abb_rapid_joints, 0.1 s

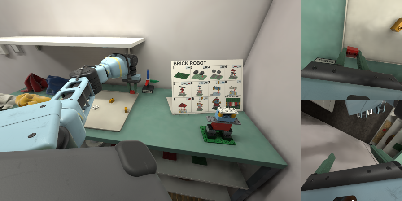R joints 33 119 48 123 -36 107 -126, 270 -310 326, 0 0 -100, 0 100 0, 110. L joints 121 79 -85 50 87 -94 19, 416 751 46, -1 0 -100, -75 67 1, 31. Torso joints 346. Base. Head 60 33. Camera 178 78 427, 41 73 -55, 87 -49 0
T_ROB_R: MoveAbsJ [32.9,119.1,48.0,122.7,-36.3,107.4,-125.6], vmax, fine, tool0;
T_ROB_R: g_MoveTo 110.0;
T_ROB_L: MoveAbsJ [120.5,79.2,-84.9,49.8,86.6,-93.8,18.7], vmax, fine, tool0;
T_ROB_L: g_MoveTo 30.9;
Set_torso [346.0];
Set_base [0.0,0.0,0.0];
Set_head [60.5,33.1];

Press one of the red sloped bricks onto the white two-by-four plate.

T_ROB_L: MoveAbsJ [119.4,82.1,-83.3,65.3,87.4,-95.0,26.3], vmax, fine, tool0;
T_ROB_L: g_MoveTo 0.4;
Set_base [0.0,0.1,0.0];
